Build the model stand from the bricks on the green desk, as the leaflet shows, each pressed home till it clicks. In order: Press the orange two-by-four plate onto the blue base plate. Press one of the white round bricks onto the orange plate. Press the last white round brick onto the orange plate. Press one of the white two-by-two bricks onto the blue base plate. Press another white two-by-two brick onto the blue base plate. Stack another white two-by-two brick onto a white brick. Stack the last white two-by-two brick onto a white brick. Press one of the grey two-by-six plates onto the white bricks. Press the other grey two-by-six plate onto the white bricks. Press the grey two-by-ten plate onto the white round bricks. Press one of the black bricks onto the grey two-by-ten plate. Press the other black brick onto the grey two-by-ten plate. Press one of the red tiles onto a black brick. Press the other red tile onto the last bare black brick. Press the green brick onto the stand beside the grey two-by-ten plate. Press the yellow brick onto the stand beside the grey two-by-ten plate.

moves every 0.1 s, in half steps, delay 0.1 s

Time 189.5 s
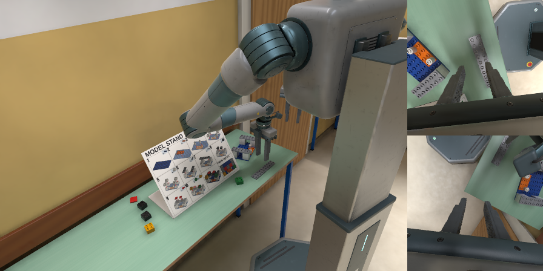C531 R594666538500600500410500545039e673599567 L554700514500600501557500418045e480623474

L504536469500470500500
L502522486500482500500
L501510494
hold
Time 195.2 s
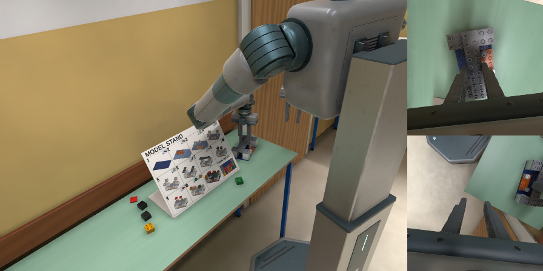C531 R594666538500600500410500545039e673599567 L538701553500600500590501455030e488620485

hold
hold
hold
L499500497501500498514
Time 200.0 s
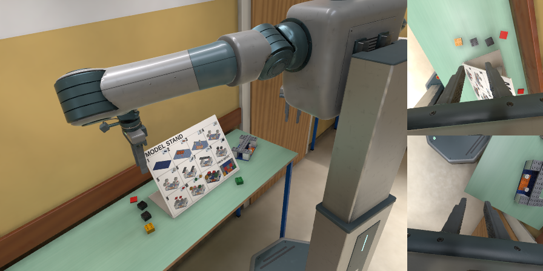C531 R593666538500600500410500545039e673599567 L426655448501600500446501584045e437549373

L469592477502470501500
L486614487
L499626497
L504630502499500502500
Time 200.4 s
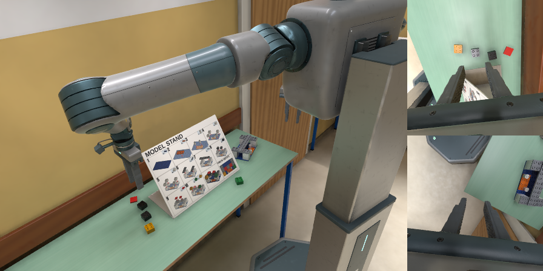C531 R593666538500600500410500545039e673599567 L420669444501600500433500574045e437554375

L504632502
L500628500
L501592498e502560529
L501546498
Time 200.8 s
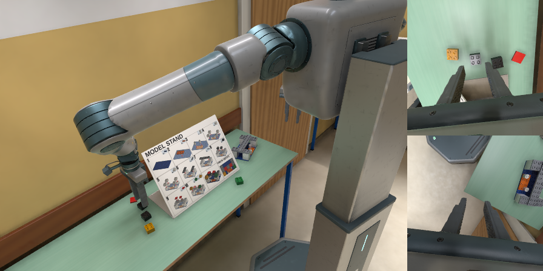C531 R593666538500600500410500545039e673599567 L420695445501600500432501574045e437570381

hold
hold
hold
hold
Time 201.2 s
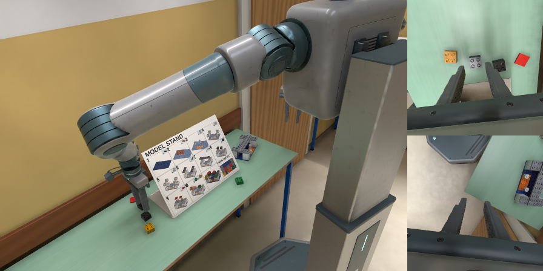C531 R593666538500600500410500544039e673599567 L420698444501600500432500574045e436573383

hold
L504496502
hold
L504496502
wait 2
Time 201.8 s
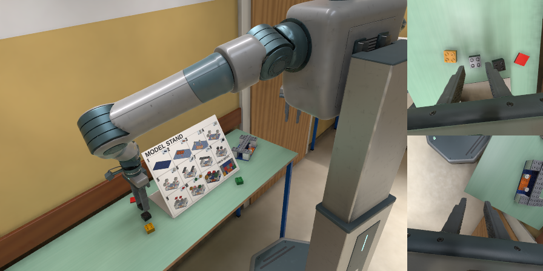C531 R593666538500600500410500545039e673599567 L420698445500600500433500574045e436573383

L504530500
L504558500
L507558499
hold
hold
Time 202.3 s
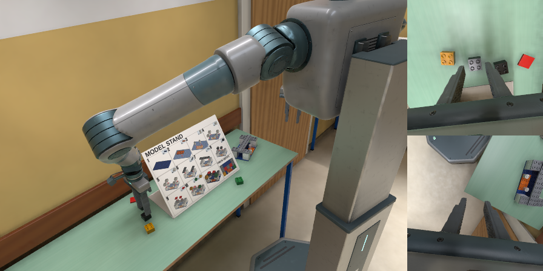C531 R593666538500600500410500545039e673599567 L421705445501600500433501574045e437579386

hold
hold
L501508498
L500518500
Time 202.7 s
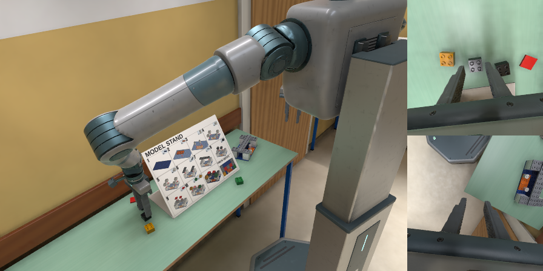C531 R593666538500600500410500544039e673599567 L421706445500600500433500574045e437579386

L502528501
L504530502499502502500
L502524501
L502516501
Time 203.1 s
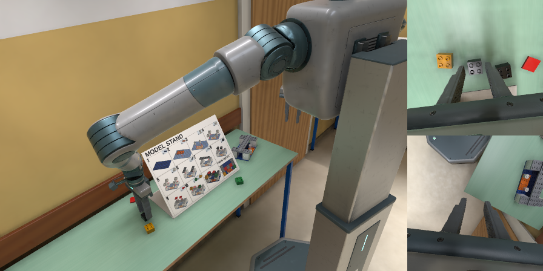C531 R593666538500600500410500545039e673599567 L421710445501600500433500574045e438583387

hold
hold
hold
L503498499500500500460
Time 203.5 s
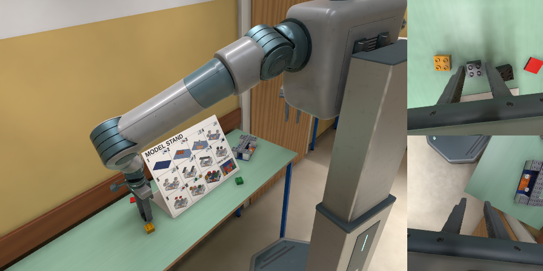C531 R593666538500600500410500544039e673599567 L421713445500600500433500574045e438585388

L503496499500500500460
L503496499500500500469
hold
hold
hold
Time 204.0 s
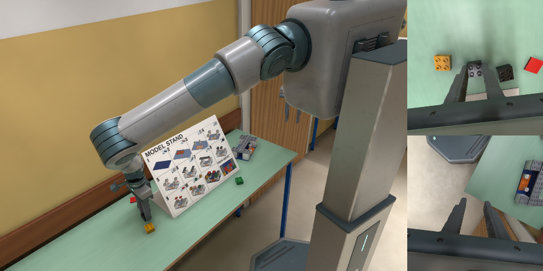C531 R593666538500600500410500545039e673599567 L421713445500600499433500574030e438584388

L503462497
L503424497
L501386498
L502370501
L501362498
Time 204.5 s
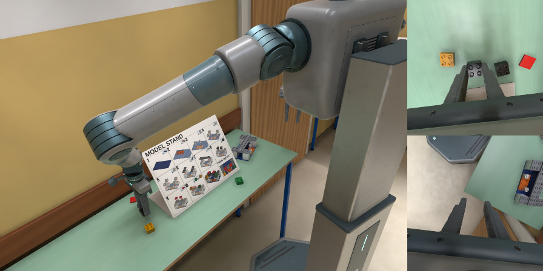C531 R593666538500600500410500544039e673599567 L421703445499600500433500574030e437577384

L502362496
L502364496501500498500
L506366501
L531380510
